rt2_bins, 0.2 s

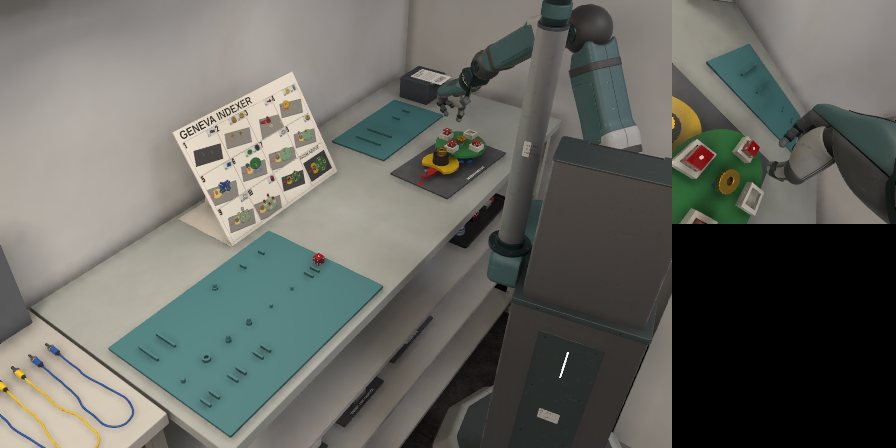R 446 471 115, 28 -8 -96, 32 95 2, 16, tips 15 25 124, 15 69 125, 6 43 74. Base. Camera -1172 20 960, 71 37 -60, 45 -89 -1

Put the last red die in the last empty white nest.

0 130 128 129 128 128 128 213 128 128 128 128 128 128 128 128 128 128 128 128
